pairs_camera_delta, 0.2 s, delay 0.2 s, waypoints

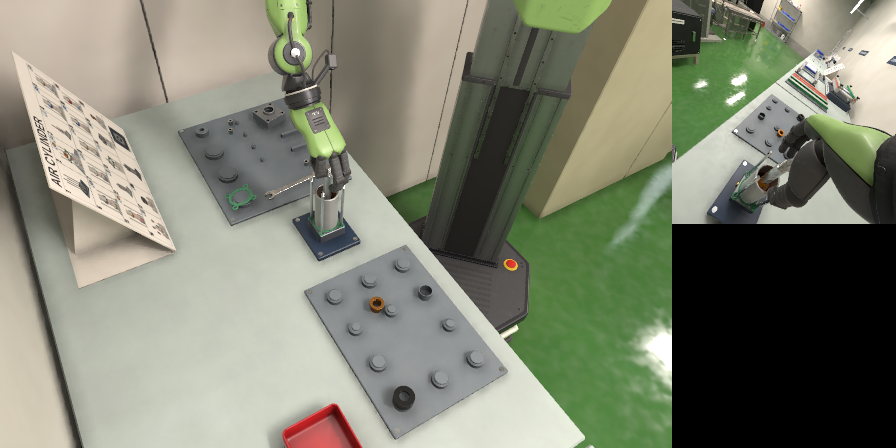R -16 -96 1002, -3 64 77, 52 67 -53, 51, tips 15 14 124, 24 80 125, 6 80 126, -10 40 66. Base. Camera 881, 3 -64 -77

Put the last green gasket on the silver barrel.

position x=-14 y=-4 z=-12 rotation rx=-0.3 ry=+0.1 rz=-0.2 grip=+4 thumb thumb_x=+0 thumb_y=-1 thumb_z=+0 index index_x=+0 index_y=+2 index_z=+0 middle middle_x=+0 middle_y=+1 middle_z=+0 ring ring_x=+0 ring_y=+0 ring_z=+0 | base forward=+0 left=+0 turn_left=-0.1
